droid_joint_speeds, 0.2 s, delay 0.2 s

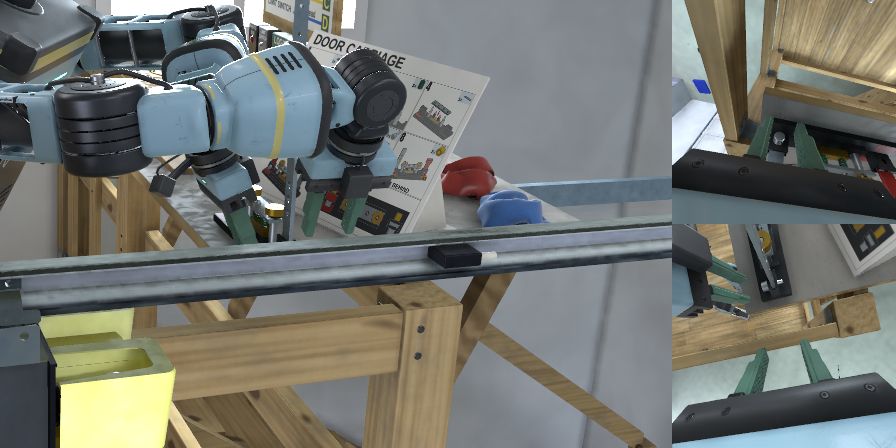R joints 125 32 -90 64 -64 95 -84, 594 -198 108, -18 33 -93, 88 48 0, 45. L joints 127 -12 -97 79 82 -94 119, 478 -115 44, 34 18 -92, -48 88 0, 31. Torso joints 409. Base. Camera 674 -1553 555, -5 95 -31, 99 8 8

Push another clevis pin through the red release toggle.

[-0.01, 0.00, 0.00, 0.00, 0.00, 0.00, -0.01, 0.59, 0.08, 0.38, 0.10, 0.71, 0.14, -0.07, 0.28, 0.72, 0.001, 0.000, 0.000, 0.00]
